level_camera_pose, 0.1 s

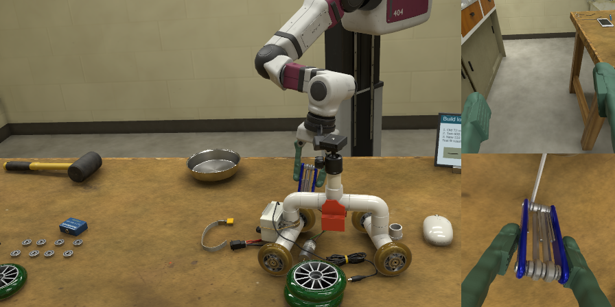R 128 585 1097, -22 97 -5, -90 -18 39, 36. L 1056 441 1562, -16 22 -96, -97 -21 11, 100. Camera 669, -4 42 91, 100 9 0
R532646524478597495410482539036 L764610640484522404403479511100

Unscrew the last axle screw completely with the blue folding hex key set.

R533648526473595483410482540000 L764610641
